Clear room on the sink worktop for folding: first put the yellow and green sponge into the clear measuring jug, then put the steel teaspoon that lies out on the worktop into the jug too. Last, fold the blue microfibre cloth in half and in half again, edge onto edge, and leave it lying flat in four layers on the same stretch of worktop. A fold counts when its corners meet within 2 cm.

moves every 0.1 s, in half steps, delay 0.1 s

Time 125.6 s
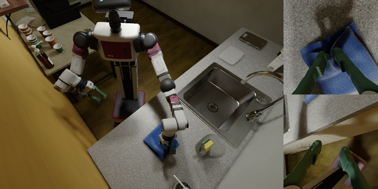C559 R440681347563575481423561484038e384689383 L537710284510597477409500459014e536661356

L510524493
L506516497500500500513
L501508499
hold
hold
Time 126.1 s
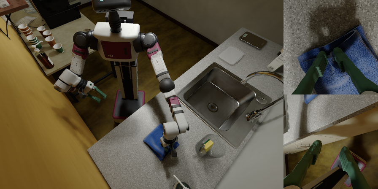C559 R440681347563575481423561484038e384689383 L539715282510597478409500459014e535658355

hold
hold
hold
L500506500
L500512500
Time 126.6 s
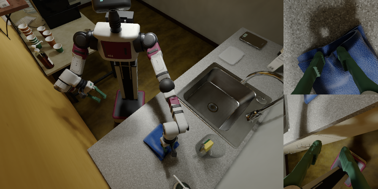C559 R440681347563575481423561484038e384689383 L539715282510597477409500459027e534658355

L500510500
L500508500
hold
hold
L500508500500500500490
L500506500500500500490
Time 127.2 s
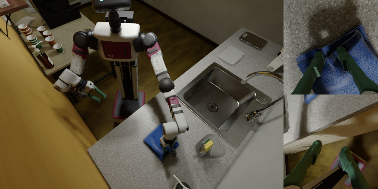C559 R440681347563575481423561484038e384689383 L539716282510597477409500459026e534658355

L500506500500500500490
hold
L500506500501500501490
L500506500501500501490
L503506500500500500492
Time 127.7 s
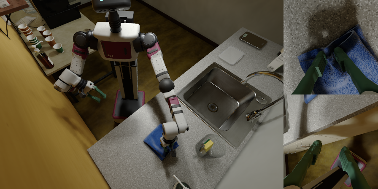C559 R440681347563575481423561484038e384689383 L539716282510597477409500460016e534658355

L503506500500500500494
hold
hold
hold
hold
L500504500500498500490
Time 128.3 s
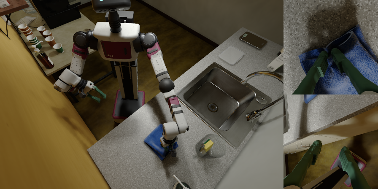C559 R440681347563575481423561484038e384689383 L539717282510597477409499460006e534658355

hold
hold
hold
L500496500
L499488501
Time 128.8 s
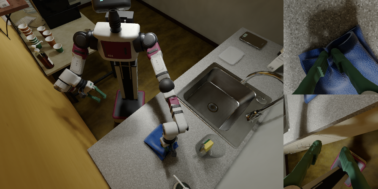C559 R440681347563575481423561484038e384689383 L539716282510597477409500459005e534658355

L497480506
L494476506
L493474507
L490476510
L492480511
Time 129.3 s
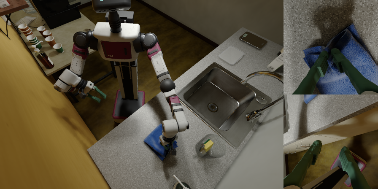C559 R440681347563575481423561484038e384689383 L537710284510597477409499459005e536661356

L493484510
L497490506
L499496501
hold
hold
hold
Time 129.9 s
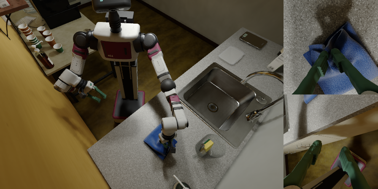C559 R440681347563575481423561484038e384689383 L536708285510597477409500459004e537662357

L500500500500500500510
L500500500500500500505
hold
hold
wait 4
L504510496
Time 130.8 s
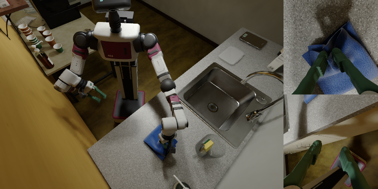C559 R440681347563575481423561484038e384689383 L536708285510597477409500459009e537662357

L510520490
L511526488
L511530488
L508526491
L504520496499502499507
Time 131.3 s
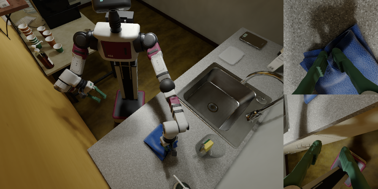C559 R440681347563575481423561484038e384689383 L538714283510597478409500459009e535659356

L501510499
L500504500500500500500
hold
hold
hold
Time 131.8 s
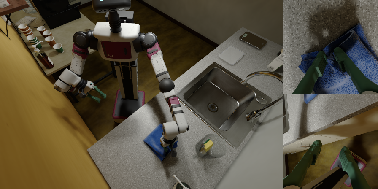C559 R440681347563575481423561484038e384689383 L539716282510597477409500459016e535658355

L501502501500500500492
L501502501500500500492
L500502500500500500492
hold
L500500500500500500493
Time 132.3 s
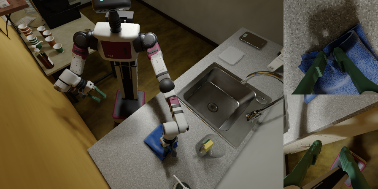C559 R440681347563575481423561484038e384689383 L539716282510597477409500459013e535659355

L500500500500500500495
hold
hold
hold
hold
hold
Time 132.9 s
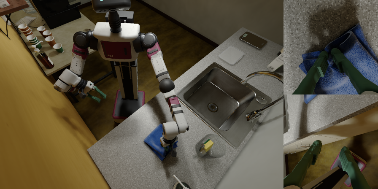C559 R440681347563575481423561484038e384689383 L539716282510597477409500459005e535659355

hold
L500502500500500500490
hold
hold
hold
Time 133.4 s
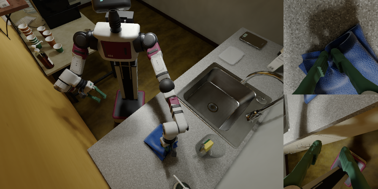C559 R440681347563575481423561484038e384689383 L539716282510597477409500459005e535659355

L501496499
L500492500
L497484503
L493476507
L490470513
L489472517
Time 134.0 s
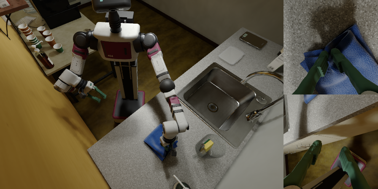C559 R440681347563575481423561484038e384689383 L538712283510597477409500459004e536660356

L492480511
L494488506
hold
hold
hold
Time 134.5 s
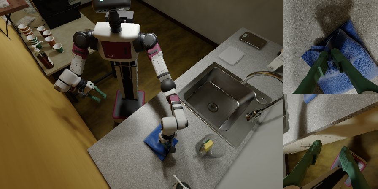C559 R440681347563575481423561484038e384689383 L536708285510597477409500459004e537663357

hold
L494488506
L488476513
L481468520
L475466526
L476470527
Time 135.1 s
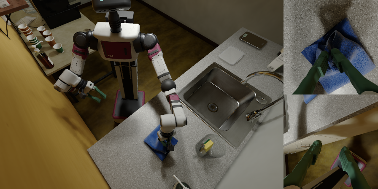C559 R440681347563575481423561484038e384689383 L533702289510597476409500459004e539665359

L482478524503500500500
L489488514
hold
hold
hold
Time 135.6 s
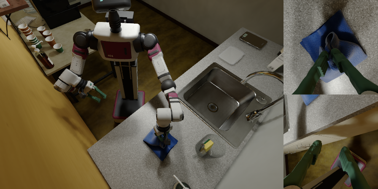C559 R440681347563575481423561484038e384689383 L529698293510597477409500459004e539666359

hold
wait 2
L510510490497500500500
L518520478496500499500
L521524476493500496500
L518526478491500497500
